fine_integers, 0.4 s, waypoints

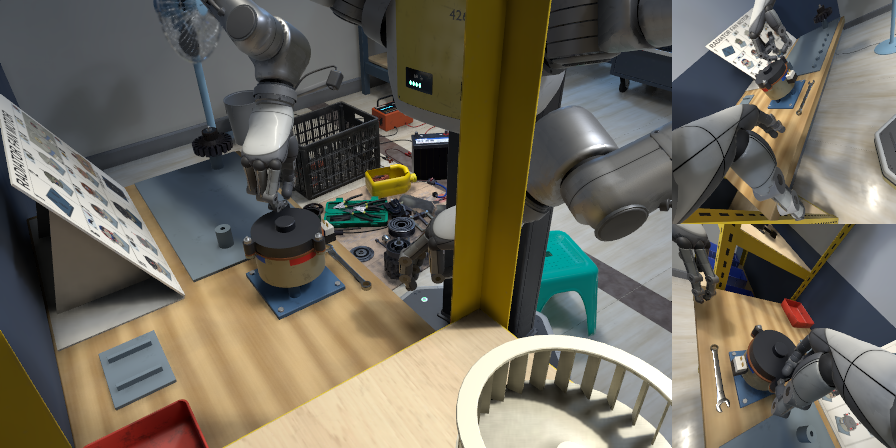R 493 -21 110, 0 0 -100, 86 50 0, 7, tips 17 34 122, 18 68 124, 7 47 80, -11 43 71. L 428 266 67, 0 0 -100, -56 83 0, 104, tips 9 10 133, 26 -112 134, 7 -112 135, -11 -43 71. Base. Camera 901 583 553, -53 -63 -56, -72 69 -8
49292,-2138,10961,15631,27189,-1,702,1699,3437,12237,1814,6790,12385,718,4727,7960,-1098,4329,7111,42846,26557,6715,9262,-29972,17,10370,876,1012,13281,2612,-11198,13450,682,-11238,13507,-1058,-4330,7122,0,0,0

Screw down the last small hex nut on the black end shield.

49282,-2150,10965,15654,27186,7,0,1826,4103,12243,1912,6111,12392,715,4737,7982,-1099,4319,7058,42855,26524,6726,9259,-29974,14,10311,840,1028,13343,2609,-11215,13445,720,-11318,13545,-1056,-4330,7131,-3,3,2
